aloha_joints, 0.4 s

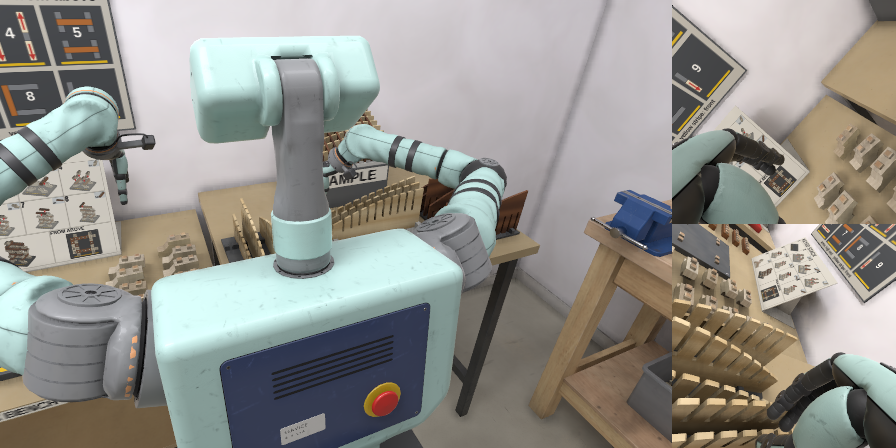R joints 71 70 -54 95 114 -62 3, 572 -218 147, 5 7 -100, 64 76 8, 13, tips 13 26 104, 18 52 105, 3 52 105. L joints 82 65 -43 110 105 -114 94, 537 202 263, 0 0 -100, -100 0 0, 81, tips 13 10 103, 18 -89 104, 3 -89 105. Torso joints 230. Base. Camera -317 132 658, 77 -36 -52, -40 -92 4
[1.429, 1.143, -0.746, 1.912, 1.832, -1.982, 1.647, 1.00, 0.013, 0.010, 0.103, 0.018, -0.089, 0.104, 0.003, -0.089, 0.105, 1.238, 1.229, -0.948, 1.651, 1.996, -1.077, 0.053, 0.16, 0.013, 0.026, 0.104, 0.018, 0.052, 0.105, 0.003, 0.052, 0.105, 0.230, 0.000, 0.000, 0.000]

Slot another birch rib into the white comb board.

[1.427, 1.143, -0.745, 1.913, 1.831, -1.981, 1.647, 1.00, 0.013, 0.010, 0.103, 0.018, -0.089, 0.104, 0.003, -0.089, 0.105, 1.319, 1.039, -0.965, 1.517, 2.121, -1.229, -0.130, 0.16, 0.013, 0.026, 0.104, 0.018, 0.052, 0.105, 0.003, 0.052, 0.105, 0.230, 0.000, 0.000, 0.000]
